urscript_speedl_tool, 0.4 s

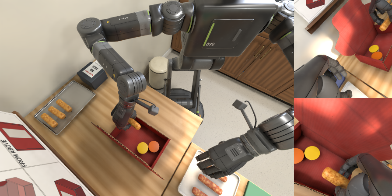R -76 561 194, 16 97 21, -64 26 -72, 22, tips 15 27 124, 23 64 125, 6 65 124, -10 43 56, -22 41 51. L 196 504 44, -16 98 -7, 89 17 41, 32, tips 15 -23 124, 21 -70 125, 4 -71 125, -12 -71 122, -28 -73 110. Base. Camera 1539, -1 88 48, 100 1 0

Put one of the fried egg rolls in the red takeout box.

speedl(in_tool([0.036, -0.005, 0.006, 0.05, -0.02, -0.17]), a=5) # right
rq_move(235) # right
set_thumb([0.000, 0.000, 0.000]) # right
set_index([0.000, 0.000, 0.000]) # right
set_middle([0.000, 0.000, 0.000]) # right
set_ring([0.000, 0.000, 0.000]) # right
set_little([0.000, 0.000, 0.000]) # right
speedl(in_tool([0.000, 0.000, 0.000, 0.00, 0.00, 0.00]), a=5) # left
rq_move(168) # left
set_thumb([0.000, 0.000, 0.000]) # left
set_index([0.000, 0.000, 0.000]) # left
set_middle([0.000, 0.000, 0.000]) # left
set_ring([0.000, 0.000, 0.000]) # left
set_little([0.000, 0.000, 0.000]) # left
set_base([0.000, 0.000, 0.000])
